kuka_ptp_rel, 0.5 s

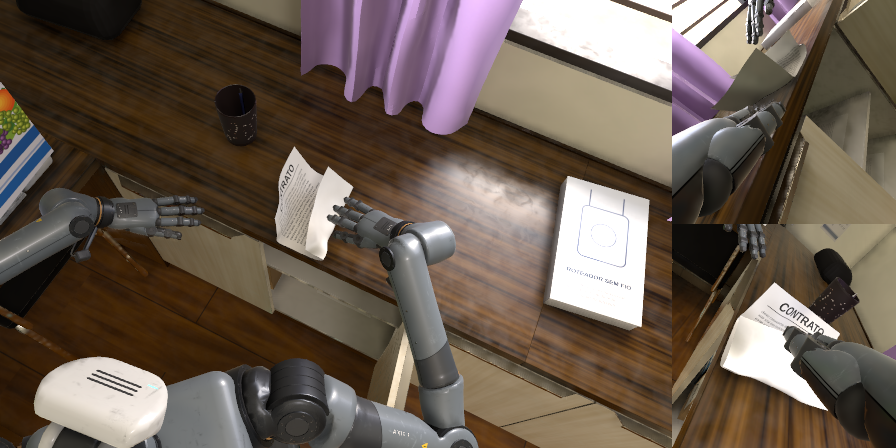R joints -41 49 53 135 91 -76 -28, 337 -468 843, 9 -3 -100, 87 49 7, 27, tips 58 103 74, 33 143 97, 6 150 105, -22 144 97. L joints 73 50 -76 102 113 -39 -47, 541 -45 776, 9 -21 -97, 10 97 -20, 28, tips 58 -103 74, 33 -142 96, 6 -153 101, -22 -144 97. Torso joints 492. Camera -48 -201 1883, 39 -19 -90, -33 -94 5

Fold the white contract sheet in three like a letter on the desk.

R: PTP_REL {A1 16.78, A2 27.74, A3 -15.38, A4 -15.13, A5 8.53, A6 -1.26, A7 3.50}
R: GRIP(26.9)
R: SET_middle({middle_x 0.0, middle_y 1.4, middle_z -1.2})
L: PTP_REL {A1 0.06, A2 0.07, A3 0.02, A4 0.11, A5 0.00, A6 -0.01, A7 0.08}
L: GRIP(27.8)
